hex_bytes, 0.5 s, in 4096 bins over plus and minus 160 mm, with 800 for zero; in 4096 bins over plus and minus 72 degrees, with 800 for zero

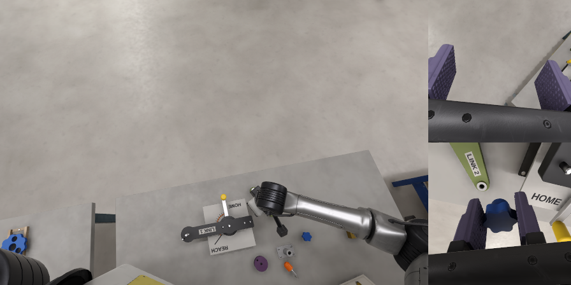R 161 742 56, 0 100 0, -80 0 -60, 35. L -381 110 214, 44 62 65, 70 21 -68, 94. Base. Head 20 69. Camera 898, 0 93 36, 100 0 0

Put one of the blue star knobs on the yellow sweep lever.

7BBD706CF7FD7FE5AEBD9800800800800800800000800800800800800
